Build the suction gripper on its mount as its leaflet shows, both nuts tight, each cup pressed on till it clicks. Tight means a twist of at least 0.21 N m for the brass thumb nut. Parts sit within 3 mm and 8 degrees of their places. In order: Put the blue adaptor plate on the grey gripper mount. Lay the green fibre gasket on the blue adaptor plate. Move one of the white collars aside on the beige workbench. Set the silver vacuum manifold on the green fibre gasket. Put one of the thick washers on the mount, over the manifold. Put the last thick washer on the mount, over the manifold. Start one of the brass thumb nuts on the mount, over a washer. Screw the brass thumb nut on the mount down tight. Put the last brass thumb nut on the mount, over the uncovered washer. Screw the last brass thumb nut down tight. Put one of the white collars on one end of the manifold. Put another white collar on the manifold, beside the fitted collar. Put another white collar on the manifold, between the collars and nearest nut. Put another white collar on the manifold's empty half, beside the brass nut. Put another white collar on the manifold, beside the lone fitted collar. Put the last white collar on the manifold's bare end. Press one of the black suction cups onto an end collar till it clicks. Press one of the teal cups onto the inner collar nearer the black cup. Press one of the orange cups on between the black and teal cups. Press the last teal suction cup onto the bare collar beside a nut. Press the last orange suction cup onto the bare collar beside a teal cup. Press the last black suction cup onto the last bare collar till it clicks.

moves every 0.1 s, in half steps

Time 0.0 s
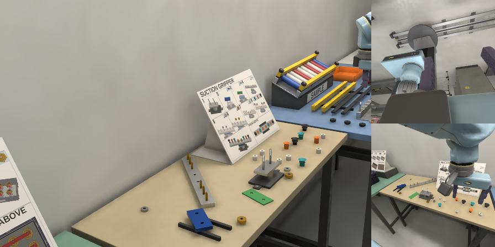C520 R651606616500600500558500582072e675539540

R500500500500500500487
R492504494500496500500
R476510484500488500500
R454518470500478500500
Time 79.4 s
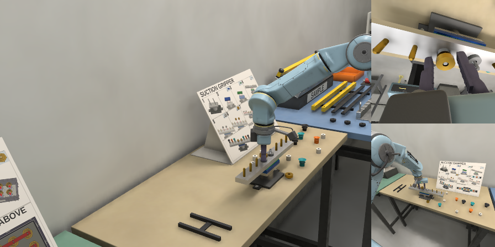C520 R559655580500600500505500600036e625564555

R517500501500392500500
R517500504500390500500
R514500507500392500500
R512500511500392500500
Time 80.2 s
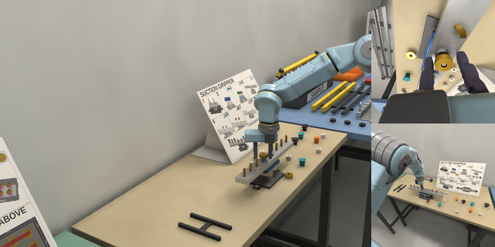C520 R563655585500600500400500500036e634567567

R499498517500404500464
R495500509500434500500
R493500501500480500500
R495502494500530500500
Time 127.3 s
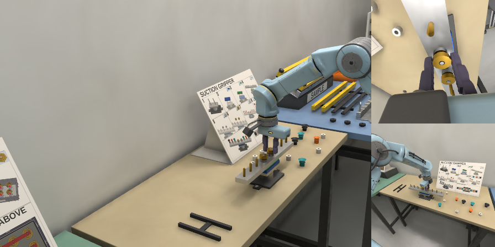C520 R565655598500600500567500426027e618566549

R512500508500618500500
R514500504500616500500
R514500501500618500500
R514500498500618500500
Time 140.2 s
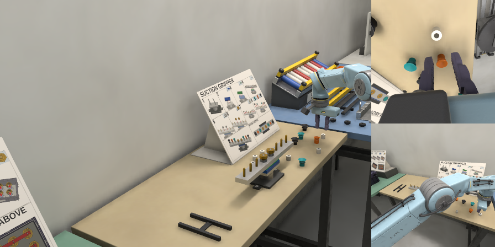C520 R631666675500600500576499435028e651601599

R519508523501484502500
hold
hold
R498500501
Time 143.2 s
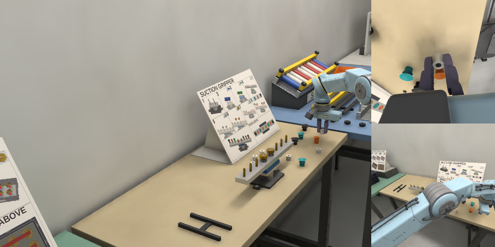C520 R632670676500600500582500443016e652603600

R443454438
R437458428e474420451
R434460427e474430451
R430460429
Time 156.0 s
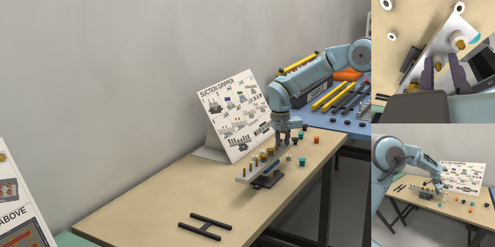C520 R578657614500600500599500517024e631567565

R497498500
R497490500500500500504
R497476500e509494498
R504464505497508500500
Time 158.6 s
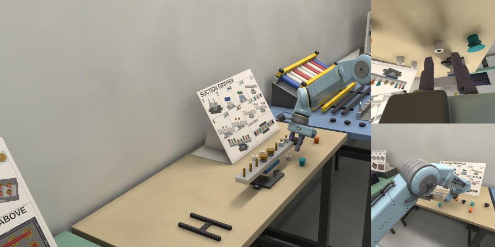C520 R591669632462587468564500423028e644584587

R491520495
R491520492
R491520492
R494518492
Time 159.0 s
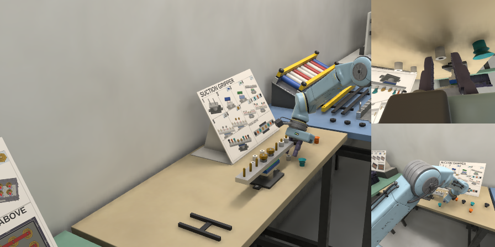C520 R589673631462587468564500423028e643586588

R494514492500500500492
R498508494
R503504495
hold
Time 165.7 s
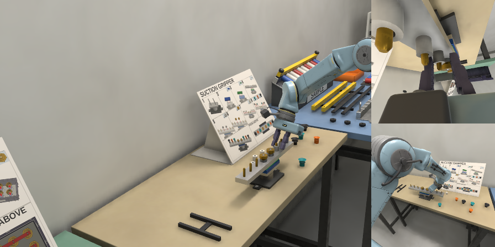C520 R573655607462587468564500423027e637568571

R501466502
R500448506502498499500
R496440517505496493500
R489464540511492485500
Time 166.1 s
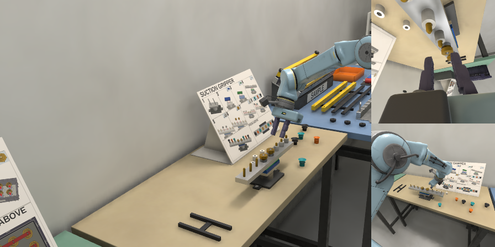C520 R572645609464588469565500424027e638566568

R487504563519486479500
R483536579522482476500
R482546581525482477500
R483550582528484477500
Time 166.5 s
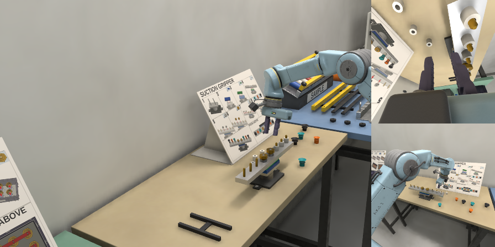C520 R569649625482596480573500432027e627578573

R483552582526484478500
R485556575525484479500
R487562566523486484500
R490556545515492490500
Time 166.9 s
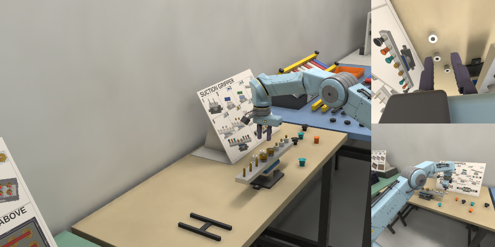C520 R566661641498600497581499441027e616597579

R495548522507496496500
R500528506
hold
R498502501
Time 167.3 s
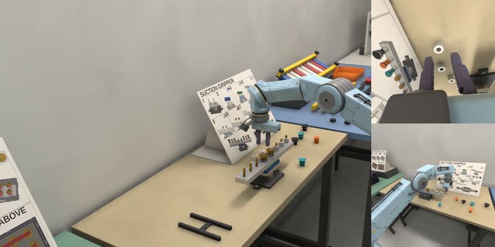C520 R566667644500600500582500442027e615602580

hold
R500502500
hold
R500510500
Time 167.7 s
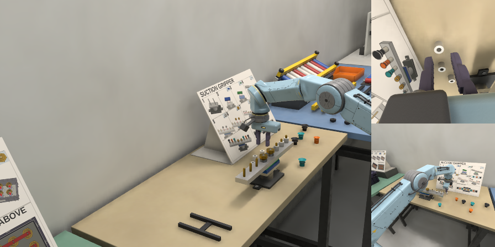C520 R565668644500600500582500442027e615602580

R497524500
R496530501
R497528500
R500528500
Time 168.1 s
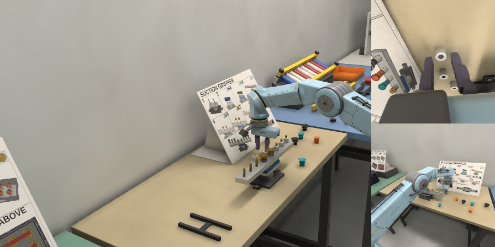C520 R565673644500600500582500442027e614605581

R500528500500500500493
R502518499
R505506496
hold
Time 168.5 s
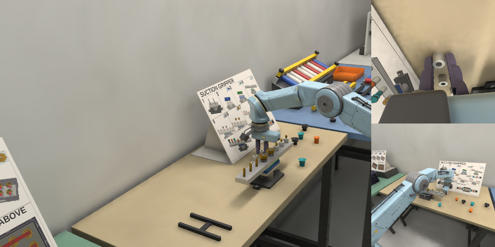C520 R566677644500600500582500442020e614605581

R502498499
R500500500500500500480
hold
hold
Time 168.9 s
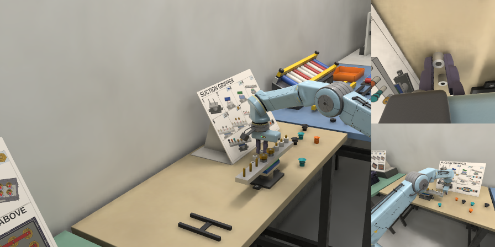C520 R566677644500600500582500442017e614605581

hold
hold
hold
R499482498
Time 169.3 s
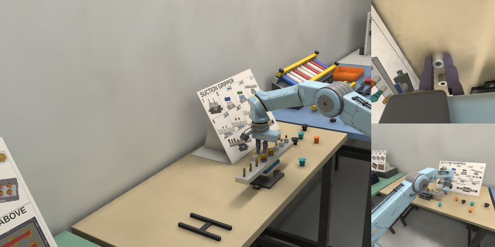C520 R566677643500600500582500442016e614605581

R499462498
R500438497
R501424489
R492424460
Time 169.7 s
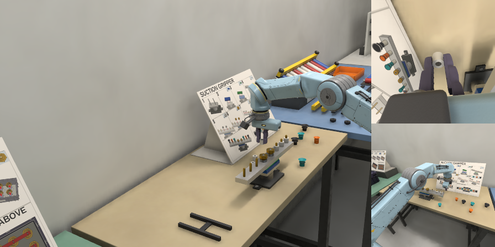C520 R565662641500600500582500442016e615599579

R482434429
R478454411
R478470406
R478480399e504436442
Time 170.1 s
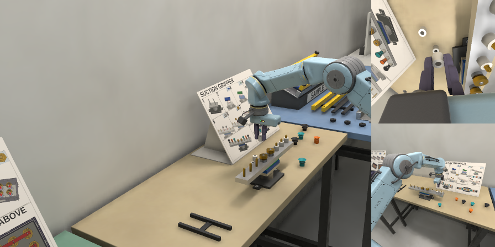C520 R561653622500600500582500442016e615582566

R478482396
R479482400
R476480397
R478482399
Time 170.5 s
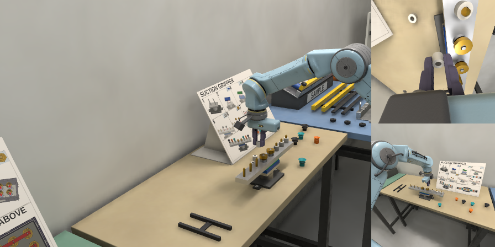C520 R556649599500600501582500442016e615570553

R480484402
R482486410
R483488420
R485490439
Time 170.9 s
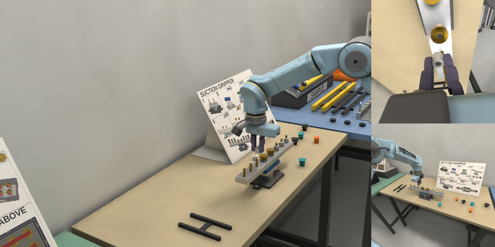C520 R552646580500600500582500442016e615564541

R491492458
R498498478
hold
hold
hold
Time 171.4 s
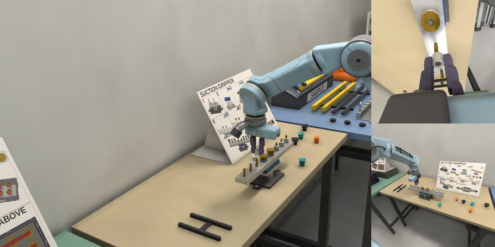C520 R551646576500600500582500442016e616562538

hold
R498504501
R497508500
R497512500
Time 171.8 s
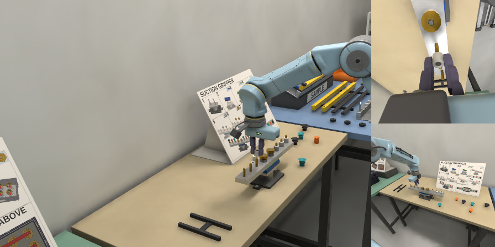C520 R551647576500600500582500442016e615562538

R498512501
R498512501
R498510501
R500510500
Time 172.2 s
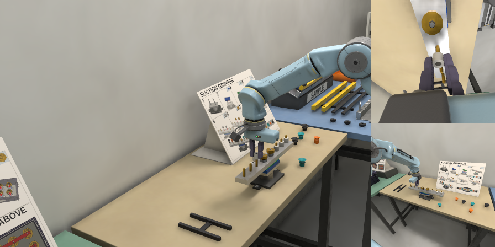C520 R550649576500600500582500442016e614564539

R502510499
R502510499
R500512500
R498512501
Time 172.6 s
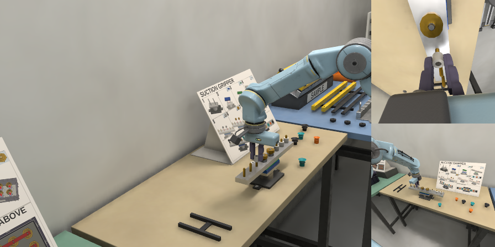C520 R551652576500600500582500442016e614564539

R500512500
R500510500
R500510500
R501512502
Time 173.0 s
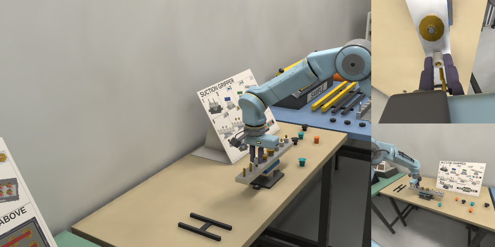C520 R551654576500600500582500442016e613565540

R501512502
R500512500
R500510500
R500506500
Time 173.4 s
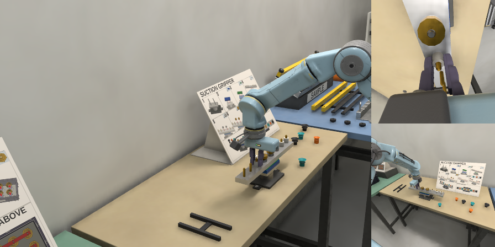C520 R551656576500600500582500442016e612566540

hold
hold
R500500500
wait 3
R500500500500500500514
R500500500500500500508
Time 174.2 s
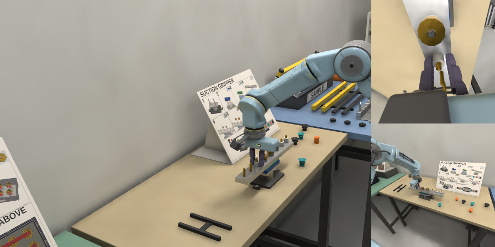C520 R551656576500600500582500442020e612566540

hold
hold
hold
hold
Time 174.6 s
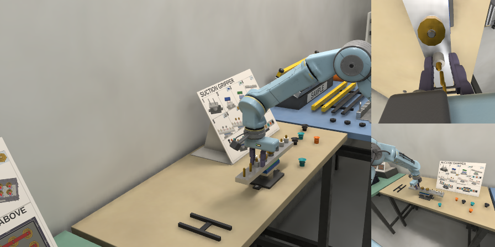C520 R551656576500600500582500442024e612566540

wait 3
R498500501
R498494504500500500503
R498478504
R500462506500498500500
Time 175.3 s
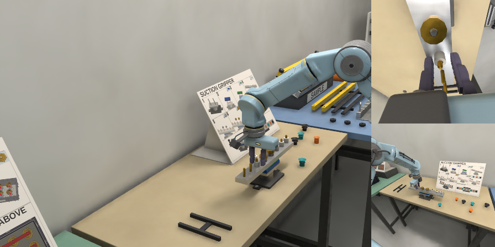C520 R550654577500600500582500442027e613565540

R503452516500494500500
R504460536500486500500
R507482562500476500500
R509506579500468500500
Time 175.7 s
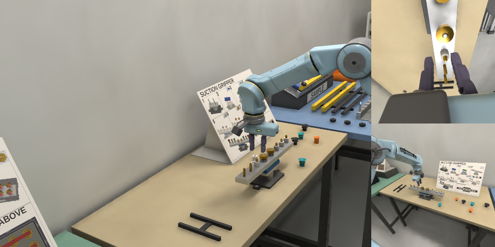C520 R551646583500600500586500449027e615565544

R510514583500466500500
R508514582500466500500
R508516582500464500500
R510518583500464500500
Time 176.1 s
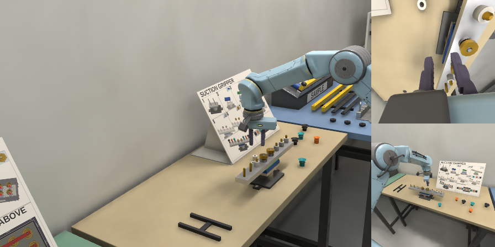C520 R553650603500600500597500476027e614573556

R510518583500464500500
R510522583500466500500
R510530583500466500500
R509538576501468502500
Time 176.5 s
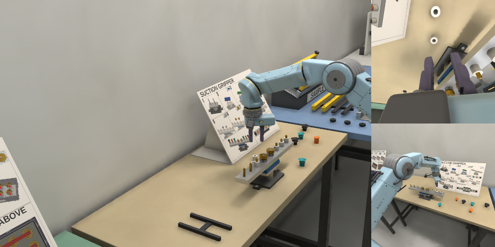C520 R555655621501600500600499503027e614585568

R506550557501476502500
R504556539500484500500
R501550520500492500500
R501534507
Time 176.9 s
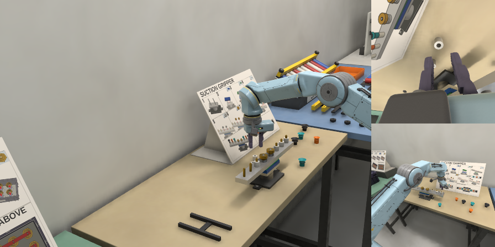C520 R556665630500600499599500516027e613596575

R500514500
hold
hold
hold
hold
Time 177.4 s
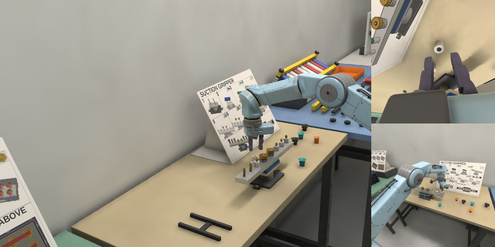C520 R556668631500600500599500516027e613596575

R499512498
R499524498
R498530501
R498528501
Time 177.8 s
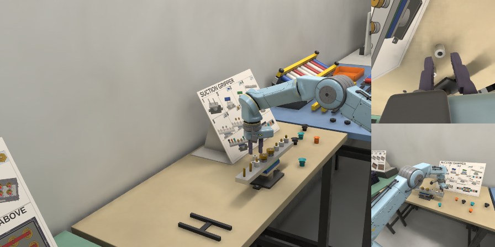C520 R556672630500600500599500516027e612598576

R500528500
R500526500500498500493
R504514502
R507504502
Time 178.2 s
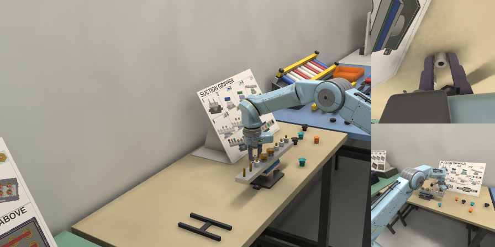C520 R556677631500600500599500517020e612600577

hold
hold
R500500500500500500480
hold
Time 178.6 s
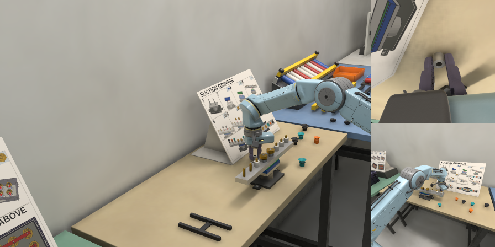C520 R557677631500600500599500517017e612600577

R500500500
hold
hold
hold
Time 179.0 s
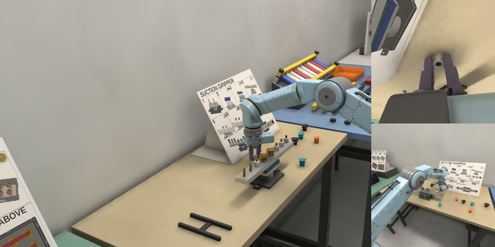C520 R557677631500600500599500517016e612599577

R500484500
R500466497
R497454474
R490452448
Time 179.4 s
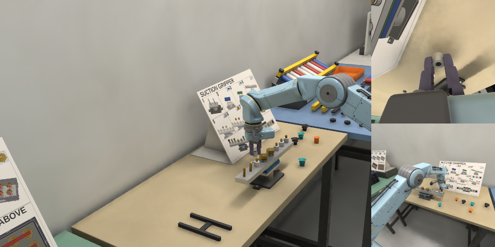C520 R557671629500600500599500517016e613595575

R485452426e505436459
R485456416e505436454
R482454410e503438448
R481452412e503446448
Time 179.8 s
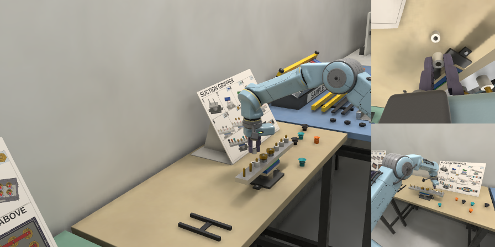C520 R553660611500600500599500517016e614581564

R482456410
R483460408
R482458410
R481452409
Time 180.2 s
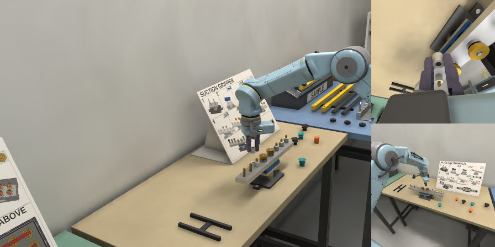C520 R549651591500600500599500517016e615570552

R481452409
R481456412
R483472420
R486492433
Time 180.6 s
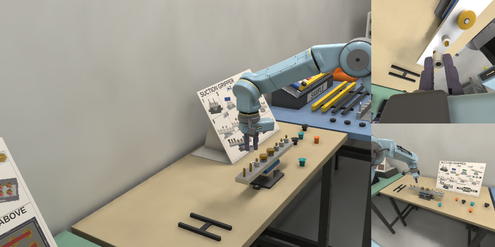C520 R545642572500600500599500517016e616563541

R491512461
R496526483
R500520497
R500506500
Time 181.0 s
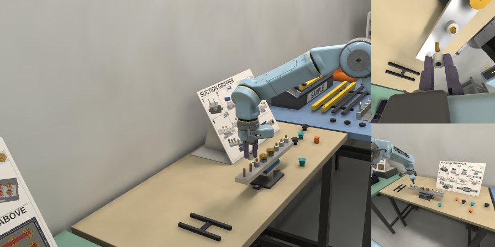C520 R544646567500600500599500517016e614563539

hold
hold
R500502500
R500506500
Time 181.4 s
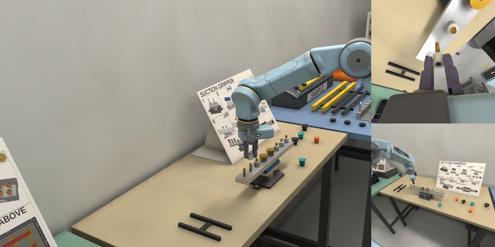C520 R544645567500600500599500517016e614564539

R499510498
R499510498
R500510500
R501512502
